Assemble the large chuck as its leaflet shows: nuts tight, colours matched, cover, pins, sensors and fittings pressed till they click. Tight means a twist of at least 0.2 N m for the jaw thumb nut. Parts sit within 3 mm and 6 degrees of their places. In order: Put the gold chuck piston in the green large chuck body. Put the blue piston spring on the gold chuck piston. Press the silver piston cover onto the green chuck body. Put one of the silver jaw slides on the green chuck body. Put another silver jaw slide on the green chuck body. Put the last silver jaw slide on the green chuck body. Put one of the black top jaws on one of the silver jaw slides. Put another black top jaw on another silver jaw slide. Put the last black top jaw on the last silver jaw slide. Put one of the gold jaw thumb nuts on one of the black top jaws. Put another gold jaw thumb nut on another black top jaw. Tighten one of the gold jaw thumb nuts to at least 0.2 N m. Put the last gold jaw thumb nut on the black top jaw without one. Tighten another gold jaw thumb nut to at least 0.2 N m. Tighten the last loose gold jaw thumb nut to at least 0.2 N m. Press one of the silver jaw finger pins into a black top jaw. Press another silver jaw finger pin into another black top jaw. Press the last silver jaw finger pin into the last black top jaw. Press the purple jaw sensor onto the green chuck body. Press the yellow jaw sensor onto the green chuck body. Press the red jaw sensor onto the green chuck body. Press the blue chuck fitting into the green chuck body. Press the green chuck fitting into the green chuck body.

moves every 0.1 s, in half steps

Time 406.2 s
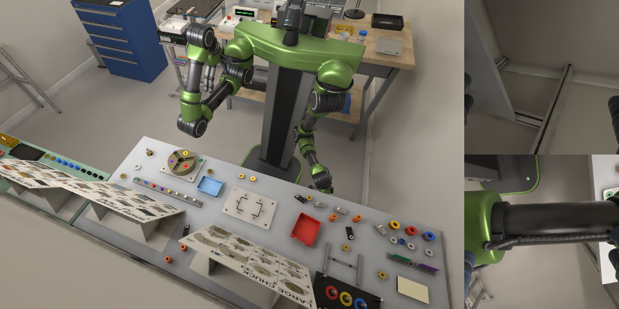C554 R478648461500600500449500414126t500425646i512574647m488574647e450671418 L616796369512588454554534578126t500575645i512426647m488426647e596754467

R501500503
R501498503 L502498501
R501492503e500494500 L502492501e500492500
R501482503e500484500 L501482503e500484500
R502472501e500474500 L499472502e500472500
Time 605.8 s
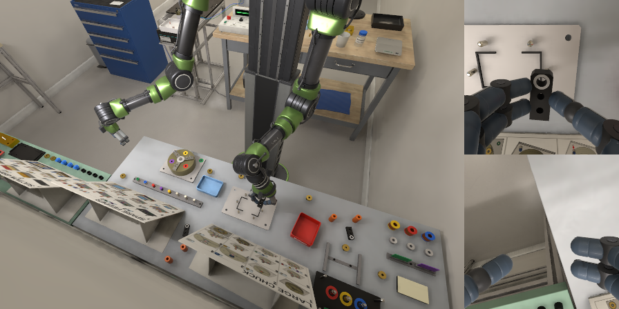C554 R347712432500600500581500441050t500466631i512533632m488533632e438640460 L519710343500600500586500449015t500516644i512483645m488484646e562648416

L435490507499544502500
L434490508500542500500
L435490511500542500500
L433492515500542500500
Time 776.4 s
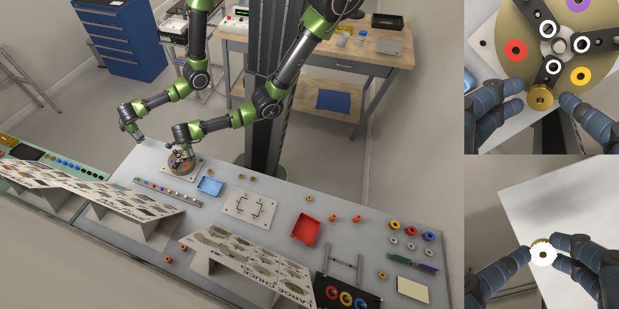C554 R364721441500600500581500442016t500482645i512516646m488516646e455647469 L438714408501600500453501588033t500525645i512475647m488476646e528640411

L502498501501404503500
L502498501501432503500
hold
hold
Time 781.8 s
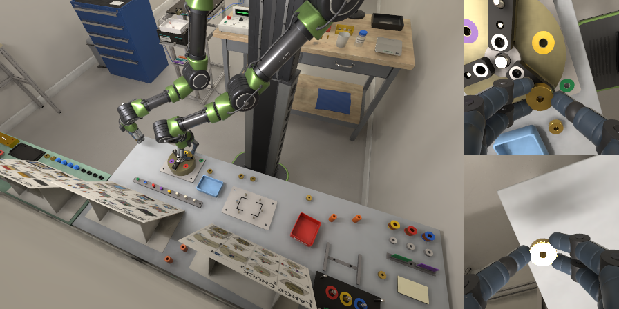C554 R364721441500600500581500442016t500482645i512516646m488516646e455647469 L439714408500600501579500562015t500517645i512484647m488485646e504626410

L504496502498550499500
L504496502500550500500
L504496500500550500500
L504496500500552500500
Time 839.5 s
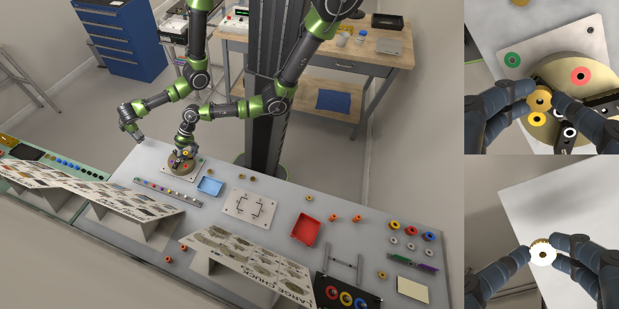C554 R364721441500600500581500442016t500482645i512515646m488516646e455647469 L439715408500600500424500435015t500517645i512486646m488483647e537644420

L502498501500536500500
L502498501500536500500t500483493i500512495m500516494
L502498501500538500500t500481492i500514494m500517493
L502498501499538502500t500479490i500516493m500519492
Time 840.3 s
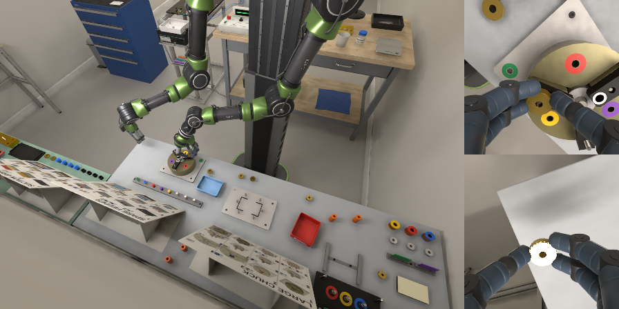C554 R364721441500600500581500442016t500482645i512515646m488516646e455647469 L439715407500600500407500464012t500516644i512491644m488482647e541645419

L502498501500502500500
hold
hold
hold
hold
hold
Lt500481492i500508497m500523490
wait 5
Li500508497m500524489
Lt500488495i500505498m500515494
Lt500498499i500501499m500503499
Lt500501500i500499500m500499500
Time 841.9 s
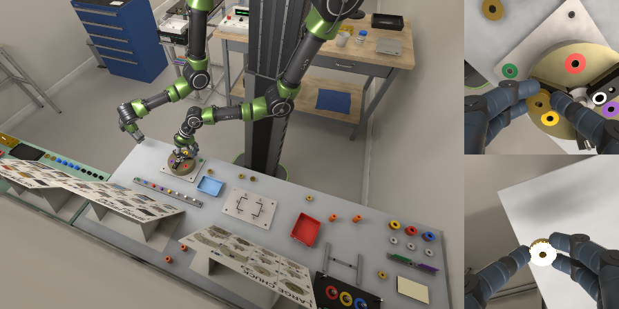C554 R364721441500600500581500442016t500482645i512515646m488516646e455647469 L439715407500600500407500464014t500516644i512489645m488481647e541645419

Lt500502500i500498500m500498500
L502498501t500503500i500497500m500497500
Lt500506500i500491500m500495499
Lt500507500i500488501
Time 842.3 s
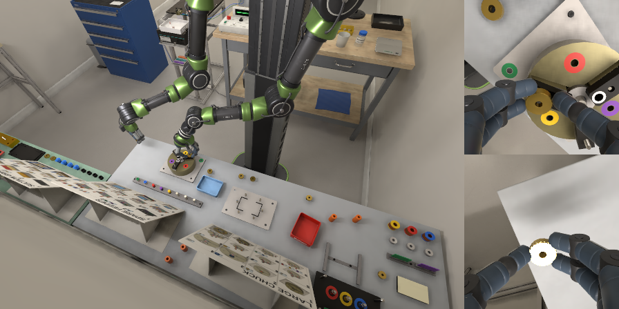C554 R364721441500600500581500442016t500482645i512515646m488516646e455647469 L439714407500600500407500464022t500520644i512486645m488478647e540645419

Lt500504501i500489502m500498500
L504498502500494500500i500494501
L504498502500482500500i500498501
L504498502500468500500
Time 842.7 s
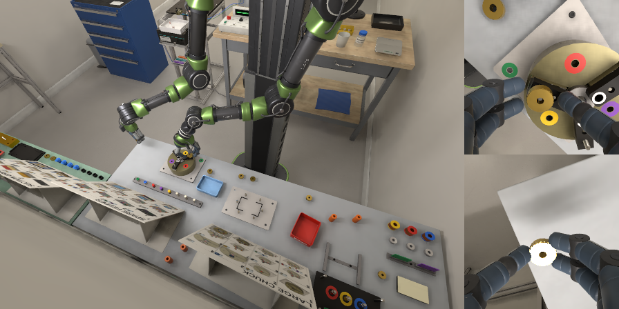C554 R364721441500600500581500442016t500482645i512515646m488516646e455647469 L439714408500600500408500461032t500525645i512476646m488475647e540645419

L504498502500460500500
L504498502500456500500
L504498502499456502500
L503500499499462502500
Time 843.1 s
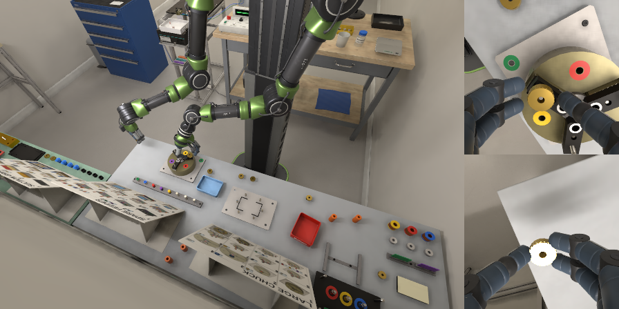C554 R364721441500600500581500442016t500482645i512515646m488516646e455647469 L439714408500600500420500441032t500525645i512476647m488475647e538645420

L503500499499474502500
Lt500501500
hold
hold
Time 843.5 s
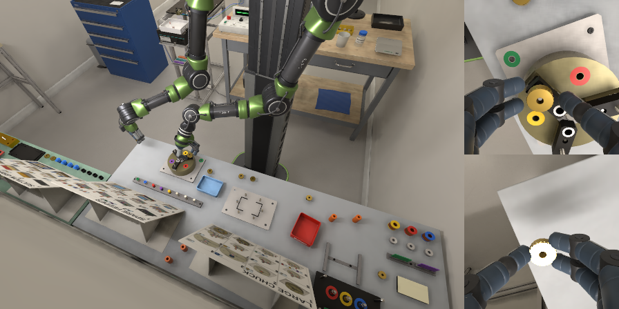C554 R364721441500600500581500442016t500482645i512515646m488516646e455647469 L439715408499600500427500432032t500525645i512476647m488475647e537644420

hold
Li500501500m500501500
L503498504t500495499i500504499m500505499
Lt500497500i500503500m500503500
Lt500495499i500504499m500505499
L502498501t500500501i500500501m500500501
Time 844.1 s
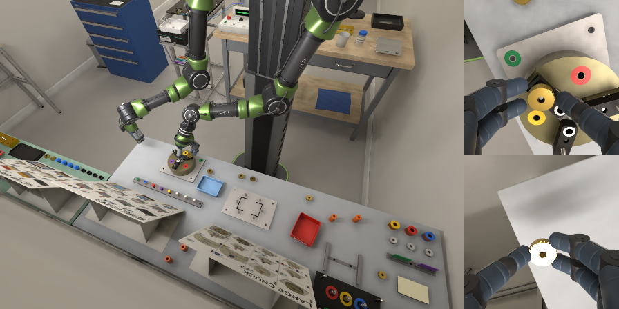C554 R364721441500600500581500442016t500482645i512515646m488516646e455647469 L439714408500600500427500432025t500521645i512479646m488480646e537644420

Lm500499500
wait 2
Lt500495500i500506500m500505500
Lm500505500
Lt500494500i500506500m500505500
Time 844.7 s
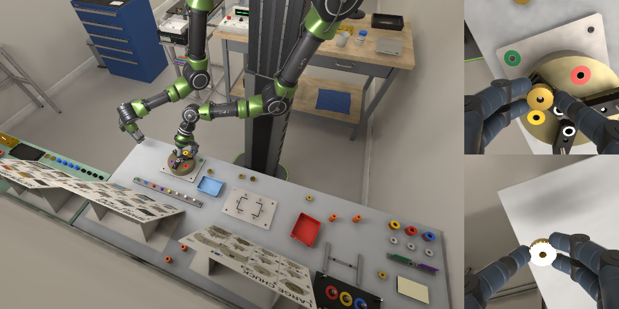C554 R364721441500600500581500442016t500482645i512515646m488516646e455647469 L439714408500600500427500432020t500519646i512482647m488482647e537644420

Lt500500499i500506500m500505500
Lt500498499i500502499m500501500
Lt500489496i500508497m500507498
Lt500480492i500513494m500512495
Lt500475488i500518492m500517492
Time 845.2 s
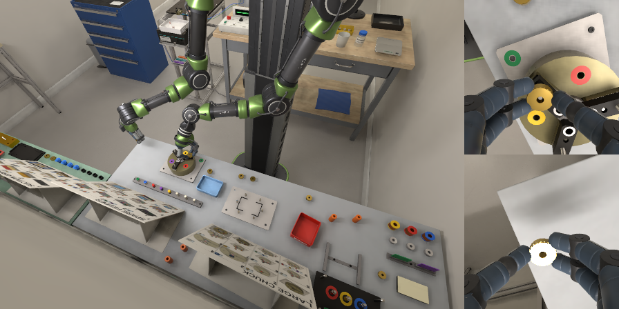C554 R364721441500600500581500442016t500482645i512515646m488516646e455647469 L439715408500600500427500432016t500517645i512484647m488484647e537644420

Lt500477489m500518492
Li500518492
Lt500479490
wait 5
L502498501500510500500
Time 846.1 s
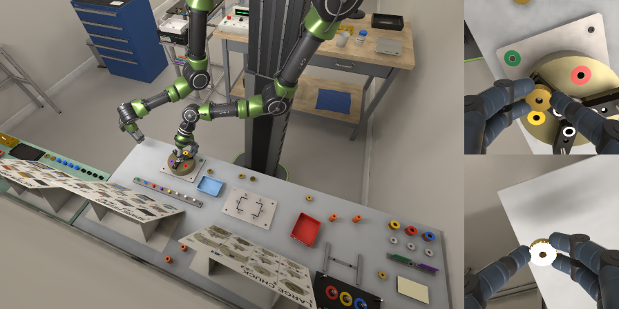C554 R364721441500600500581500442016t500482645i512515646m488516646e455647469 L439715408500600500427500432015t500516644i512485646m488484646e537644420

L502498501500518500500
L502498501500518500500
hold
L504498502500504500500
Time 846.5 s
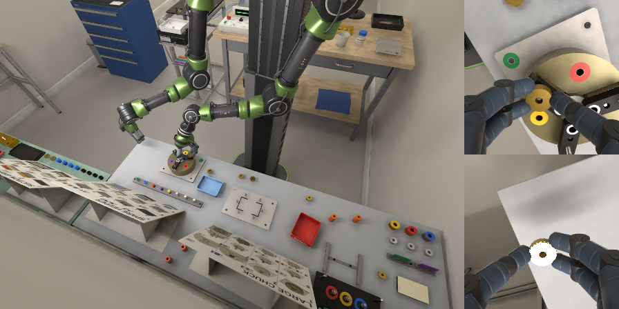C554 R364721441500600500581500442016t500482645i512515646m488516646e455647469 L439715408500600500421500438015t500516644i512485646m488484646e538645420

hold
hold
hold
L502498501500510500500
L502498501500518500500
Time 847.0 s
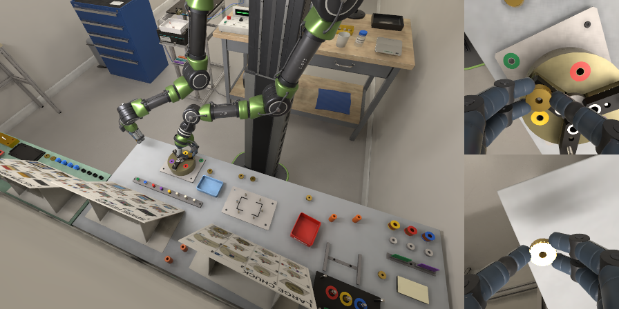C554 R364721441500600500581500442016t500482645i512515646m488516646e455647469 L439715408500600500420500440015t500516644i512485646m488484646e538645420

L502498501500518500500
Ri500493498m500492497
Lt500479491m500519492
hold
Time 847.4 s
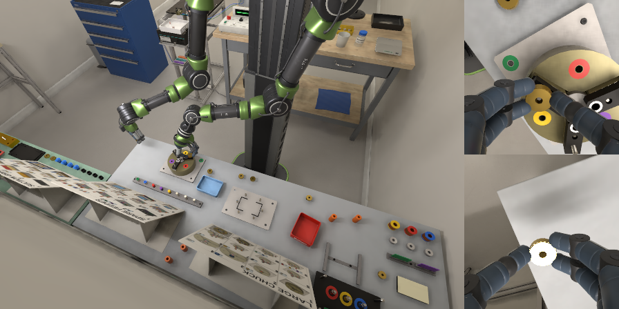C554 R364721441500600500581500442017t500482645i512516646m488516646e455647469 L438715408500600500416500445015t500516644i512485646m488484646e538645419

hold
hold
L504498502500512500500
L504498502500520500500
hold
